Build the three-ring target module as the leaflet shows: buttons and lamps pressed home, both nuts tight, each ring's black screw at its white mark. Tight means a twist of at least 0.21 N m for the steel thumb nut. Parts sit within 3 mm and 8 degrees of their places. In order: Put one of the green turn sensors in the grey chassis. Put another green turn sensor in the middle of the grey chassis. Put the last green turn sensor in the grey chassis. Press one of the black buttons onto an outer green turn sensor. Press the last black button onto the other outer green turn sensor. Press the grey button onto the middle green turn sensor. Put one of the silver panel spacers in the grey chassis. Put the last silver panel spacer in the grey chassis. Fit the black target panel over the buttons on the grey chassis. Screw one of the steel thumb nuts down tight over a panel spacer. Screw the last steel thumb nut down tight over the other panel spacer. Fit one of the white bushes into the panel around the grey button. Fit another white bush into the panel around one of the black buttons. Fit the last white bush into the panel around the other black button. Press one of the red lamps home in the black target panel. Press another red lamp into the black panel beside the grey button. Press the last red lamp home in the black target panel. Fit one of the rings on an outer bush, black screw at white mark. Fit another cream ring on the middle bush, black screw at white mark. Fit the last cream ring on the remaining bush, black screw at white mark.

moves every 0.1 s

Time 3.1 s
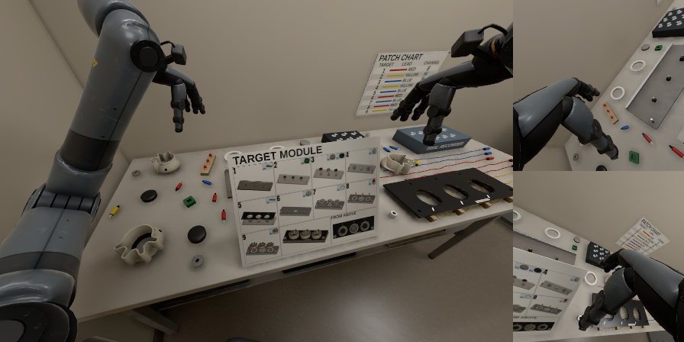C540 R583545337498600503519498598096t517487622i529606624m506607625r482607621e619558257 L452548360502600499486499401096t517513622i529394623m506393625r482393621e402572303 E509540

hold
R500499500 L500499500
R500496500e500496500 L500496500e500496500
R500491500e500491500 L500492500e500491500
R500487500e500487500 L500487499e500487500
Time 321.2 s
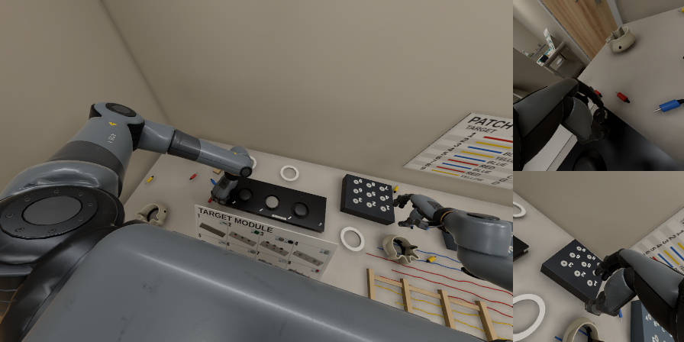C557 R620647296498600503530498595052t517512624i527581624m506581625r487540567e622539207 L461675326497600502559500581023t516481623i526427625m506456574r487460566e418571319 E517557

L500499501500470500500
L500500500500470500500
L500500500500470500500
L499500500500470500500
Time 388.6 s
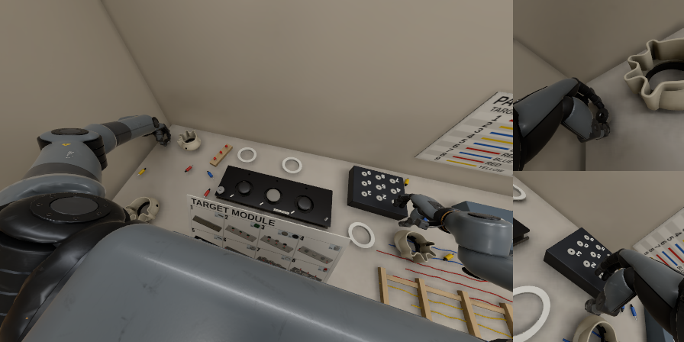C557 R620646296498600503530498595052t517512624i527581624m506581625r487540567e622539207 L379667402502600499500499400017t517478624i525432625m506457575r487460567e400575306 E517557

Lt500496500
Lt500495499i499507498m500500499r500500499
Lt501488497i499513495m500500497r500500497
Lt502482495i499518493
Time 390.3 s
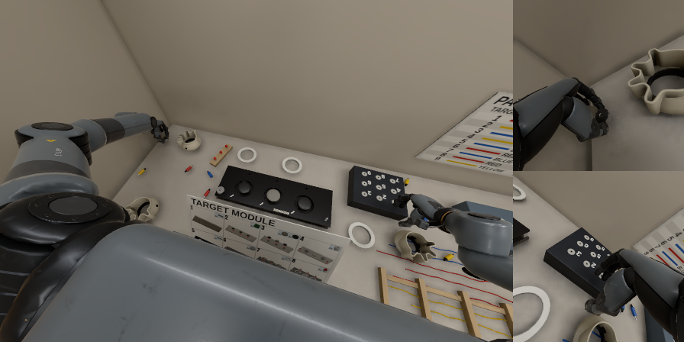C557 R620646296498600503530498595052t517512624i527581624m506581625r487540567e622539207 L379660401502600499500499400014t516476623i525435625m506455564r487458557e395568304 E517557

L509461490500504499500e480461487
L514469487500507499500
L520480484500510500500
L526489481499514500500
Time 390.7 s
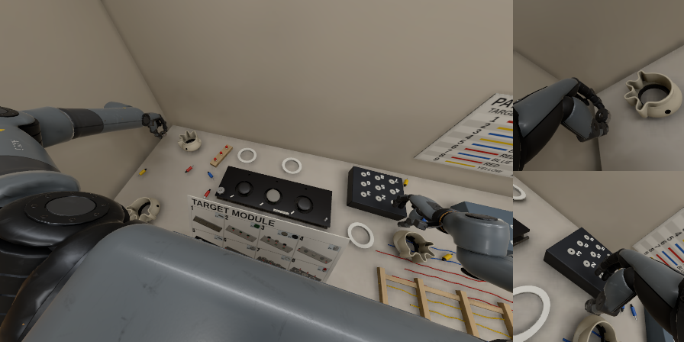C557 R620647296498600503530498595052t517512624i527581624m506581625r487540567e622540207 L383649397502600500492500400014t516476623i525435625m506455564r487458557e388554298 E517557

L531494479499516499500
L534497478500517499500
L534498476500517500500
L532498475500517500500
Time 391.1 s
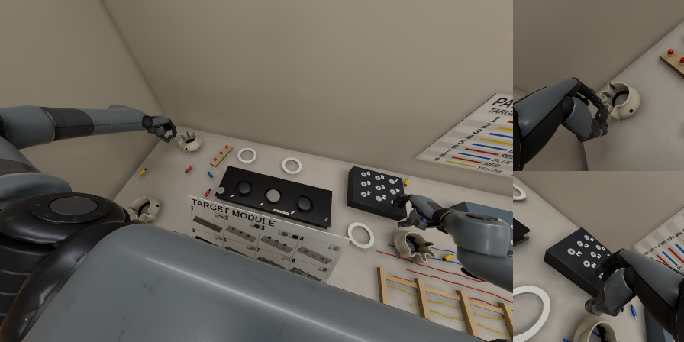C557 R620647296498600503530498595052t517512624i527581624m506581625r487540567e622540207 L398646387502600499466500406014t516476623i525435625m506455564r487458557e384549292 E517557

L532498476500517499500t505483496r500499499
L532498477499517499500
L532498478499517500500
L534498477499517500500
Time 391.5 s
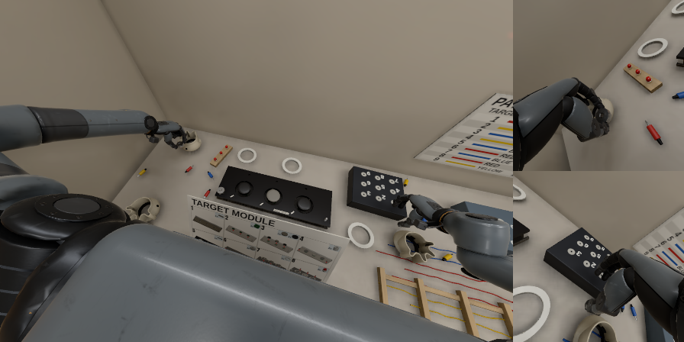C557 R620647296498600503530498595052t517512624i527581624m506581625r487540567e622540207 L412645376501600498443500418014t517476623i525435625m506455564r486457556e382546289 E517557

L534498477499517499500
L534499477500517499500
L536499478500517500500
L536499479499516500500
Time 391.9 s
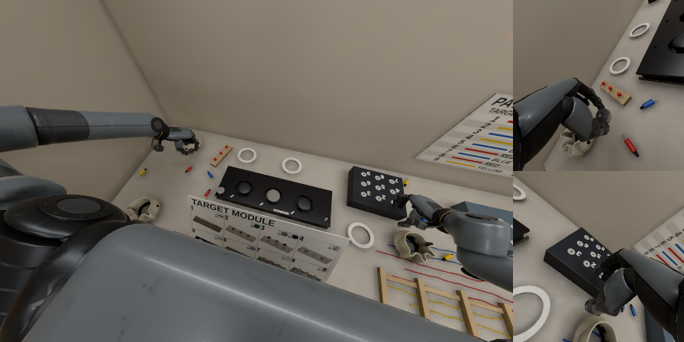C557 R620647296498600503530498595052t517512624i527581624m506581625r487540567e622540207 L425645367501600498426500433014t517476623i525435625m506455564r486457556e382544287 E517557

L540499478499516499500e503500504
L542500476500516500500
L544499476500516500500
L544500477499515500500
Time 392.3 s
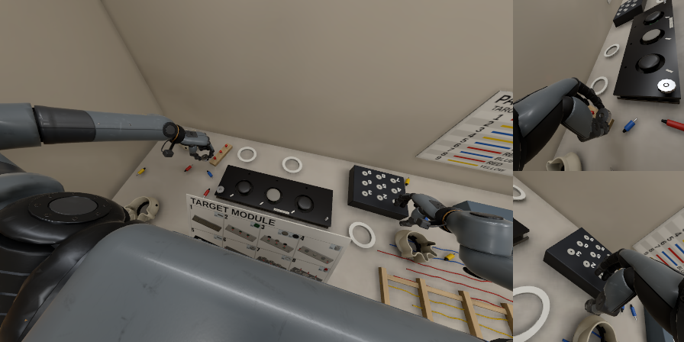C557 R620645296498600503530498595052t517512624i527581624m506581625r487540567e622538206 L445643356500600498410499456014t517476623i525435625m506455564r486457556e383543289 E517557

L545501476500515499500
L546501476500515499500
L547501476500515500500
L548501476500515500500
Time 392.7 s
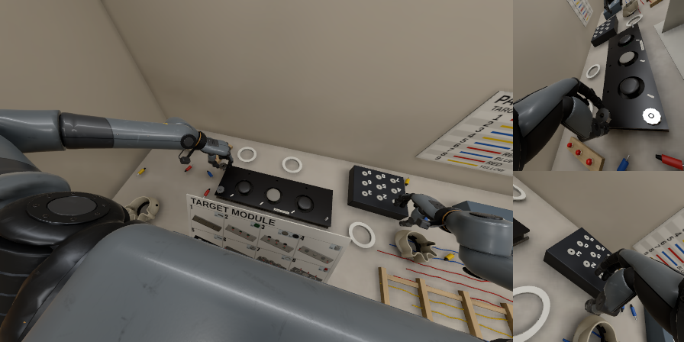C557 R620645296498600503530498595052t517512624i527581624m506581625r487540567e622538207 L465643346500600497402499478014t517476623i525435625m506455564r486457556e385549294 E517557

R500500500 L547500476500515499500
L547500476499515499500e515517519
L546499477500515500500
L546500477500515500500
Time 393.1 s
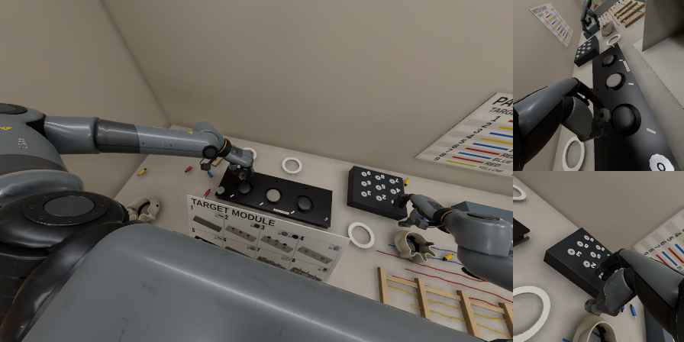C557 R620647296498600503530498595052t517512624i527581624m506581625r487540567e622539207 L486645335499600497400499501014t517476623i525435625m506455564r486457556e392558302 E517557

L546501476500513500500
L546500477500511500500
L546500477500509499500
L545501477500507499500e530519517
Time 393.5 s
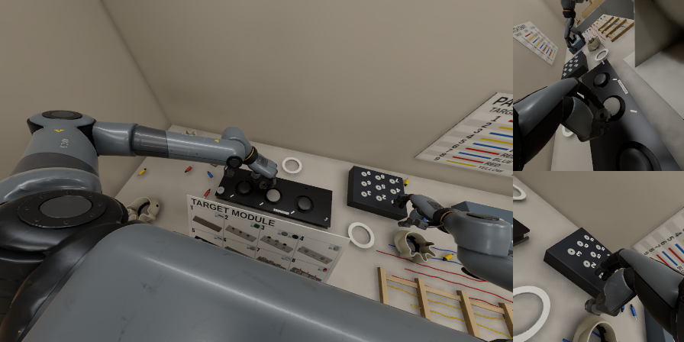C557 R620647296498600503530498595052t517512624i527581624m506581625r487540567e622539207 L506645325499600497402499519014t517476623i525435625m506455564r486457556e403568311 E517557

L545501477500506500500
L546500478500505500500
L546500479500504499500
L545501477500504499500t502482495
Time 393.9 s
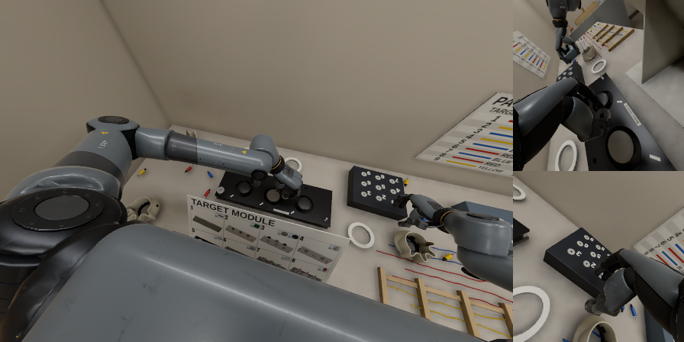C557 R620647296498600503530498595052t517512624i527581624m506581625r487540567e622539207 L527646315499600497404499526014t517476623i525435625m506455564r486457556e419577317 E517557

L545500476500504499500
L546500478501504500500
L545501479501504500500
L544503478500504499500
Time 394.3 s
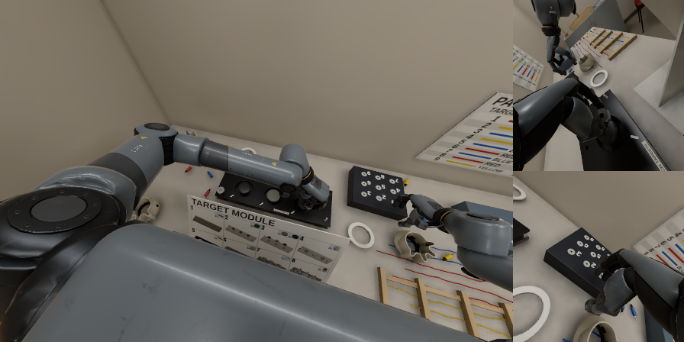C557 R620647296498600503530498595052t517512624i527581624m506581625r487540567e622539207 L547646305498600497405499533014t516475623i525435625m506455564r486457556e438584319 E517557

L539504480500504499500
L533505483500503499500
L523507488500502499500
L510510494e513502498
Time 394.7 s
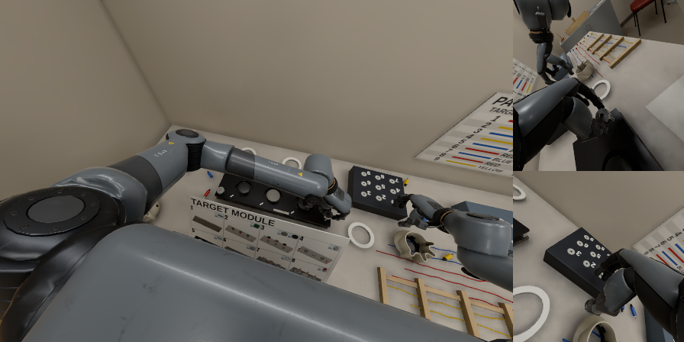C557 R620647296498600503530498595052t517512624i527581624m506581625r487540567e622539207 L561648298498600497407500537014t516475623i525435625m506455564r486457556e453588317 E517557

L502509498
hold
L499501500
hold
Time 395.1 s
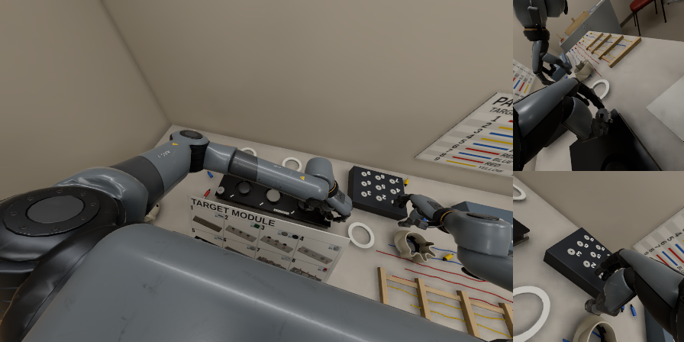C557 R620647296498600503530498595052t517512624i527581624m506581625r487540567e622539207 L562651297499600497407500537014t516475623i525435625m506455564r486457556e454588317 E517557

hold
L500501500t505482495
L499502499
L499503499
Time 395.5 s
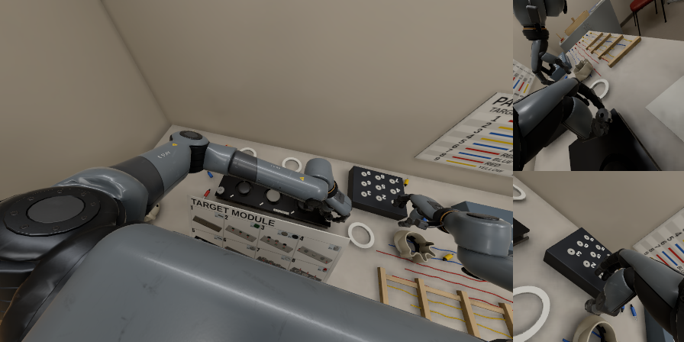C557 R620647296498600503530498595052t517512624i527581624m506581625r487540567e622539207 L562652297499600497407500537014t517476623i525435625m506455564r486457556e454588317 E517557

L499504499
L500504499
hold
L500502500
